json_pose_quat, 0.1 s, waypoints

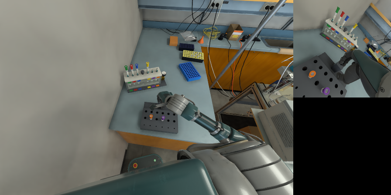R 410 -177 149, 4 2 -100, 100 -2 4, 29, tips 15 25 124, 24 69 125, 6 69 125, -10 40 66, -21 39 60. Base. Head -13 58. Camera 119 -20 737, 52 -11 -85, -22 -98 0
{"arm": {"position": [0.410, -0.177, 0.149], "rotation": [0.008, 0.715, 0.699, 0.020], "gripper": 0.029, "thumb": [0.015, 0.025, 0.124], "index": [0.024, 0.069, 0.125], "middle": [0.006, 0.069, 0.125], "ring": [-0.010, 0.040, 0.066], "little": [-0.021, 0.039, 0.060]}, "base": [0.000, 0.000, 0.000], "head": [-0.221, 1.012]}

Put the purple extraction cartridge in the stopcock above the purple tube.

{"arm": {"position": [0.346, -0.180, 0.113], "rotation": [0.006, 0.730, 0.683, 0.021]}, "base": [0.000, -0.001, 0.000], "head": [-0.234, 1.008]}
